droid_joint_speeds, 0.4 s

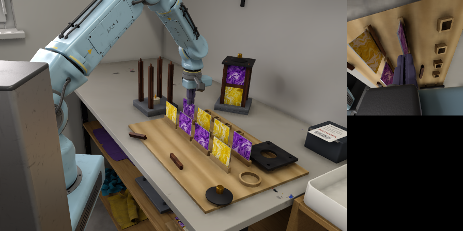R joints 36 48 0 87 -14 52 -80, 534 -343 93, 0 0 -100, 51 -86 0, 1. Torso joints 593. Base. Camera -494 -298 504, 91 1 -42, 3 -100 3

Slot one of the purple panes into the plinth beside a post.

[0.00, -0.11, 0.00, -0.03, -0.05, 0.16, -0.05, 0.99, 0.000, 0.000, 0.000, 0.000]
